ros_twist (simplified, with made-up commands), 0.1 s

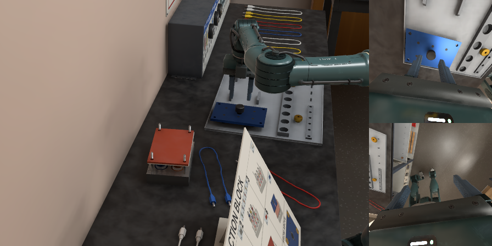R 382 -165 327, 0 0 -100, 0 -100 0, 110. L 418 460 96, 0 0 -100, -54 -84 0, 42. Base. Camera -882 1143 889, 79 -31 -52, -35 -94 2

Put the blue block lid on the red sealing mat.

right_twist: {linear: {x: 0.000, y: 0.000, z: 0.000}, angular: {x: 0.00, y: 0.00, z: 0.00}}
right_gripper: {position: 0.110}
left_twist: {linear: {x: -0.004, y: -0.012, z: -0.060}, angular: {x: -0.03, y: -0.08, z: -0.09}}
left_gripper: {position: 0.042}
cmd_vel: {linear: {x: 0.000, y: 0.000}, angular: {z: 0.00}}
